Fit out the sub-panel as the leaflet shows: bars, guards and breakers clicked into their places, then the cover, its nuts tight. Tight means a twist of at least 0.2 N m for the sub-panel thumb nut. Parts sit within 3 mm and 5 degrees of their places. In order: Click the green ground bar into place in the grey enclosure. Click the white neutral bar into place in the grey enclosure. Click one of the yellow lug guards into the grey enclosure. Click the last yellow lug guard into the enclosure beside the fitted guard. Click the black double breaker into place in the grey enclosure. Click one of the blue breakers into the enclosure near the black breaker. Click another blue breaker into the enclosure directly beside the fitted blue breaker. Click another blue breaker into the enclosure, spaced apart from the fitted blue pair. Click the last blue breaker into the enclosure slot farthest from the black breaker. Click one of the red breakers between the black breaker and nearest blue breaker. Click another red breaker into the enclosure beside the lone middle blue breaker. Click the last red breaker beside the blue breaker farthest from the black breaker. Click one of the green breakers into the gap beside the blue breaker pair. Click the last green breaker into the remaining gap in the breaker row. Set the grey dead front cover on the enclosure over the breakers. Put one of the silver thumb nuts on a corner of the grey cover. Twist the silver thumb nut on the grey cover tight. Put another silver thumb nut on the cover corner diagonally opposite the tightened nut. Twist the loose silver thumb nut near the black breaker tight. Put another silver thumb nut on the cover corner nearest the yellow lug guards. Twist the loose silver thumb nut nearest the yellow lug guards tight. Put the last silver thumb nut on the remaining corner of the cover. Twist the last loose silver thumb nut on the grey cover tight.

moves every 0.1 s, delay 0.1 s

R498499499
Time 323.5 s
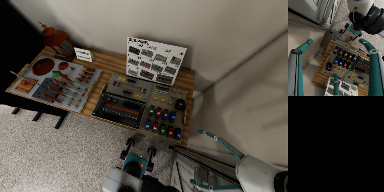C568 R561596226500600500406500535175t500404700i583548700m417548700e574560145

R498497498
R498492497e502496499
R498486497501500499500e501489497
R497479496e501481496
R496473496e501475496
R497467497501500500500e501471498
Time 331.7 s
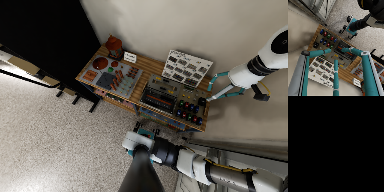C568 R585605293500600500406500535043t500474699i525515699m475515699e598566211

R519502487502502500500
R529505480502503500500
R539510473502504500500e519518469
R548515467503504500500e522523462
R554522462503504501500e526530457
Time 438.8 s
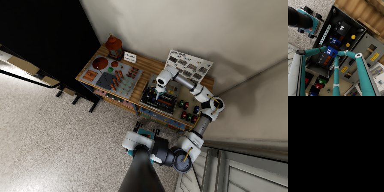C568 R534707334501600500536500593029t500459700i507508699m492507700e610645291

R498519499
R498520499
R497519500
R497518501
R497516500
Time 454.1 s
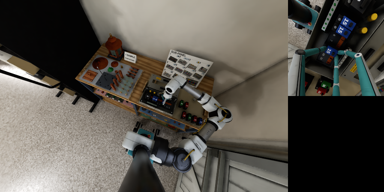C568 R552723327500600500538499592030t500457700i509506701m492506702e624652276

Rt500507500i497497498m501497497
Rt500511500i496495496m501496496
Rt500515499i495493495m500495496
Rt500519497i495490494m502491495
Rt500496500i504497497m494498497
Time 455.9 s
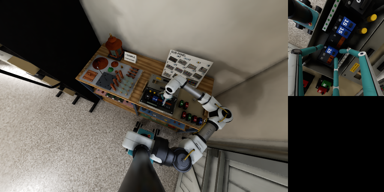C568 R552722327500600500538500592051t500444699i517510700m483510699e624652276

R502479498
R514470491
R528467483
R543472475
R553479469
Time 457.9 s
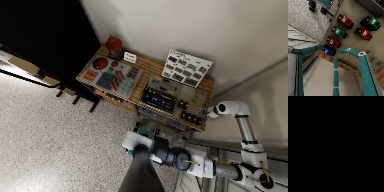C568 R632713285500600500538500592051t500444699i517510700m483510699e641648197

R513520492
R504515497
hold
hold
hold
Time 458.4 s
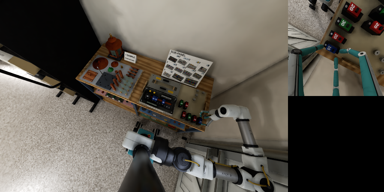C568 R635719283500600500538500592051t500444699i517510700m483510699e641649194

hold
R498503499
R498507499
R498511499
R499514499
R499513499
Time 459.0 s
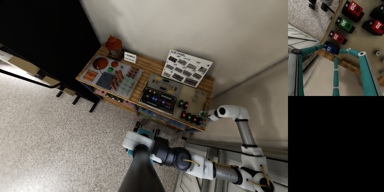C568 R635722283500600500538500592051t500444699i517510700m483510699e641649194

R499511499
R498507499
R498504499
hold
hold
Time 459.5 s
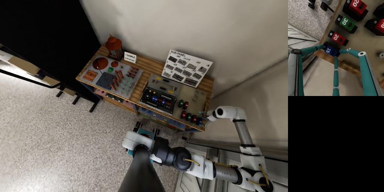C568 R635726283500600500538500592051t500444699i517510700m483510699e641649194

hold
hold
Rt500518500i490494500m510494500
hold
hold
Rt500511499i494496499m505496499
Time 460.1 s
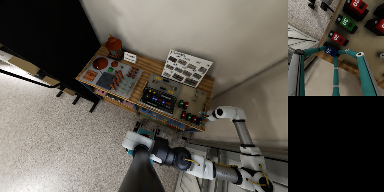C568 R635726283500600500538500592034t500456700i511507700m489507700e641649194

Rt500517499i492493498m507494498
R499499500t500522498i490491496m510491497
Rt500524497i489488495m511488496
Rt500526495i488484493m513484494
Rt500526495i487480491m514481492
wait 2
R499492500
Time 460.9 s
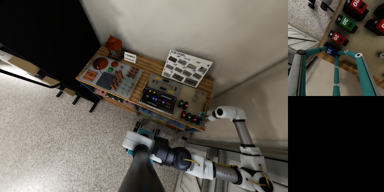C568 R635726283500600500538500592030t500459700i508507700m492507701e641649194

R498484499
R498472500
R498463500t500506499i499494499m501494498
R496451501t500509497i498492498m502492496
R491445504t500513496i497489497m503489495
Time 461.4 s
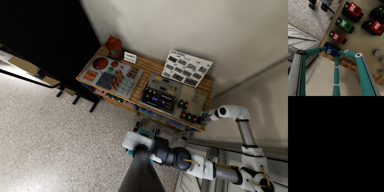C568 R635716283500600500538500592031t500457700i509507700m491507700e641649194

R477448512t500518495i495487495m505487494
R461458521t500523496i494485495m506485495
R449471528t500524496i493483494m508484495e508495543
R442481532e507494547
R439489534
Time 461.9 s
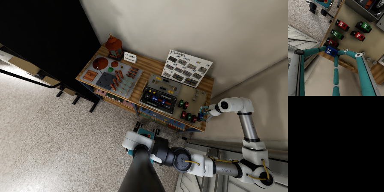C568 R623701290500600500538500592030t500457699i509506700m491506699e642647203

R438493534
R437496534
R437498534
R437499534e493496560
R438500534e489495561
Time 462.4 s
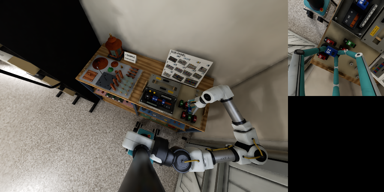C568 R596699304501600500538500592030t500457699i509506700m491506699e643645232

R438501534
R440503533
R447505529
R455508524
R467511517
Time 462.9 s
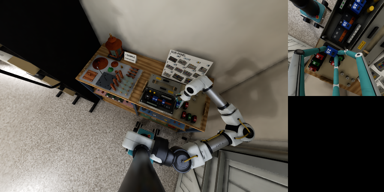C568 R575701317501600500538500592030t500457699i509506700m491506699e636644256

R477512511
R487509506
hold
hold
hold
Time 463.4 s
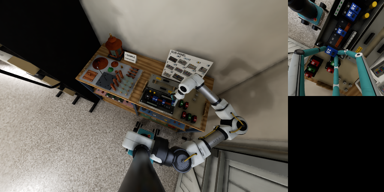C568 R569705320500600500538500592030t500457699i509506700m491506699e634645261

R498499499
hold
R498499500
R499503500502500501500
R500509501503499502500
R500514500
R500516500
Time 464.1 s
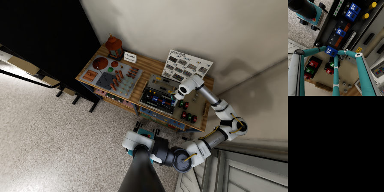C568 R569707320499600502538499593030t500457699i509506700m491506699e634646260

R499518500
R498519500
R498519499e502506496
R498518499
R498516499
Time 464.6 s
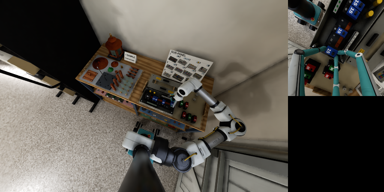C568 R569715320498600503537498593030t500457699i509506700m491506699e635650258

R499514499
R499512500
R499511500
R499510500
R498510499
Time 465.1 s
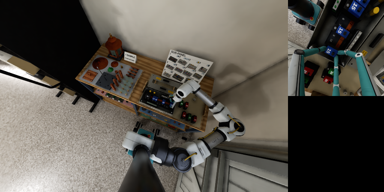C568 R569721320498600503537498593030t500457699i509506700m491506699e635652258

R498510499
R498510499
R499510499
R499511499t500507501i498498500m501498501
R499511500t500512502i497497501m502497502
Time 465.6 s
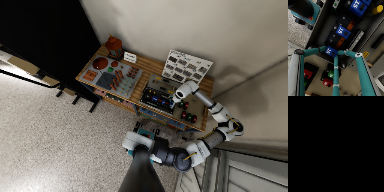C568 R570723321498600503537498593030t500457699i508506699m492506699e635654258

R499511500t500513502i497495500m503495502
R499512500t500514502i496492500m504493502
R499512500t500518500i495489498m504490500
R499509500t500521498i495486496m505487499
R499505500
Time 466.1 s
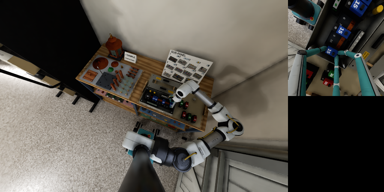C568 R570723321498600502537499593030t500458702i508507701m492507701e635654260

R499500500
R499497500
R498496499
Rt500506497i499497498m501497496
Rt500507496i498495496m497497496
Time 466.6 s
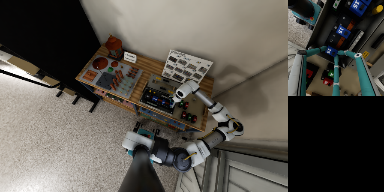C568 R569722320498600502537499593031t500457702i509507701m492507702e635653258

Ri497492495m494497497
Rt500513496i495489494m498493496
Rt500518496i494487495m501490496
Rt500498499i506496497m495496497
Rt500488500i513500497m491499499
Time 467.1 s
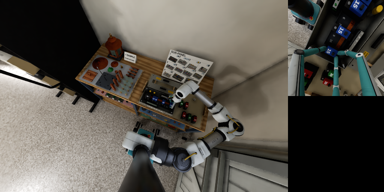C568 R569723320498600503537498593032t500456698i509507698m489507698e635653258

Rt500478499i513501497m488501500
R499498499t500477500i515507500m489505503
Rt500495501i502506503m499505503
Rt500507502i496503504m505502502
R499500499t500511501i493499503
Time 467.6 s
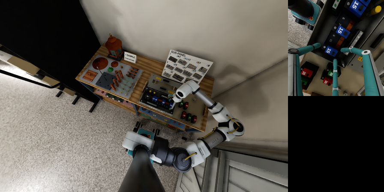C568 R569722320498600503537498593061t500438699i522512698m479511700e635653258

hold
hold
hold
hold
R499490499
R501480500
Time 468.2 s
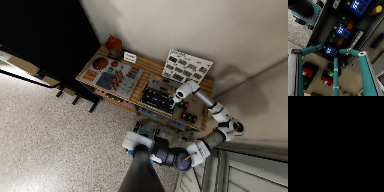C568 R569721320498600503537498593052t500444699i518510699m482510700e635653258

R510470500
R521466500
R537469500499501499500
R550477500
R559486501e512493466
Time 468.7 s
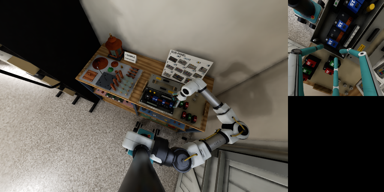C568 R580710320499600502538498593052t500444699i518510699m482510700e638648252

R563493501499501499500
R563500500
R559506500499501499500
R549513500
R536519500499500499500
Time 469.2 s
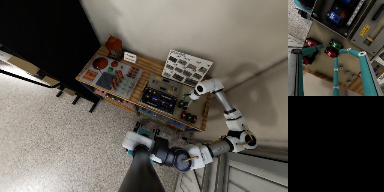C568 R604711321499600501539500592052t500444699i518510699m482510700e641648241

R521522500
R510520499
R502514499500500499500
hold
hold
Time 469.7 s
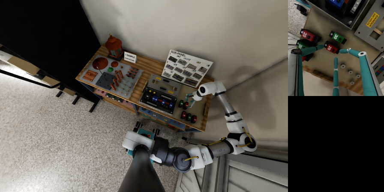C568 R609718321499600500539500592052t500444699i518510699m482510700e641651239

hold
hold
R499503499
R499508500500499499500
R499513500
R498515500
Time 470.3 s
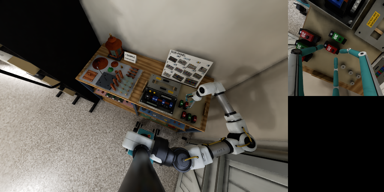C568 R609720321500600500538500592052t500444699i518510699m482510700e641652239

R498513499
R499510499500500500500
R499507499
hold
R498502499
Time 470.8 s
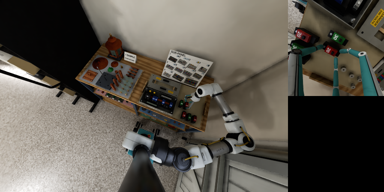C568 R609725321500600500538500592052t500444699i518510699m482510700e641653239

hold
hold
hold
Rt500514500i490494500m510494499
Rt500518500
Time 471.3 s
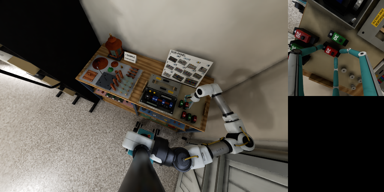C568 R609726321500600500538500592047t500447699i516509700m484509700e641653239

hold
Rt500511500i496497500m505497500
Rt500517499i494495499m508495499
Rt500522498i492492497m511492498
Rt500525496i490489495m512489496
Rt500527495i489485494m512485494
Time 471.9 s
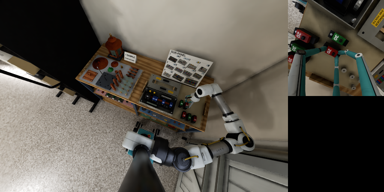C568 R609725321500600500538500592031t500459700i509509701m492509701e642653239

Ri487482492m512481492
hold
hold
hold
R499492499
R499483499
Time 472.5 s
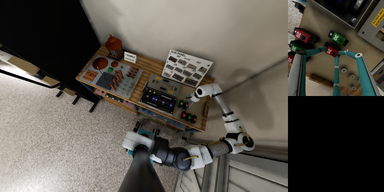C568 R609726321500600500538500592030t500459700i509508700m492508701e641653239

R499471499
R498461499
R494449500e500482502
R487443502e498480509
R471448505e495481519
